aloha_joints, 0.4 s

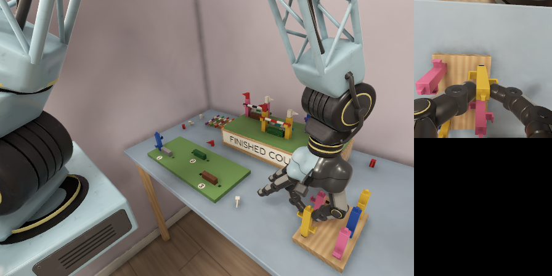R joints 47 33 12 121 -10 28 -117, 499 -316 117, 0 4 -100, 2 100 4, 12, tips 0 -19 175, 30 113 167, 0 16 177, -30 118 163. Torso joints 500. Base. Camera 114 -432 544, 56 66 -50, 72 -69 -12
[0.815, 0.575, 0.208, 2.117, -0.173, 0.489, -2.039, 0.08, 0.000, -0.019, 0.175, 0.030, 0.113, 0.167, 0.000, 0.016, 0.177, -0.030, 0.118, 0.163, 0.500, 0.000, 0.000, 0.000]

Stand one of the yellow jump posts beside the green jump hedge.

[0.749, 0.488, 0.220, 2.164, -0.138, 0.525, -1.935, 0.00, 0.000, 0.001, 0.166, 0.030, 0.109, 0.170, 0.000, -0.015, 0.161, -0.030, 0.105, 0.171, 0.500, 0.000, 0.000, 0.000]
